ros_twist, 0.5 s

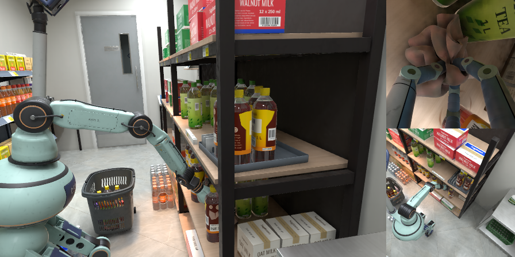R 688 59 509, 65 -16 -75, 16 -93 34, 8, tips 0 -12 146, 13 4 147, -4 10 141. Base. Camera 292 -1009 1204, 24 94 -24, 97 -26 -4

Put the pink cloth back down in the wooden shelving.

twist: {linear: {x: -0.022, y: 0.005, z: 0.076}, angular: {x: -0.01, y: -0.07, z: -0.01}}
gripper: {position: 0.122}
thumb: {thumb_x: 0.000, thumb_y: -0.176, thumb_z: 0.039}
index: {index_x: 0.169, index_y: 0.097, index_z: 0.061}
middle: {middle_x: -0.159, middle_y: 0.091, middle_z: 0.050}
cmd_vel: {linear: {x: 0.000, y: 0.000}, angular: {z: 0.000}}
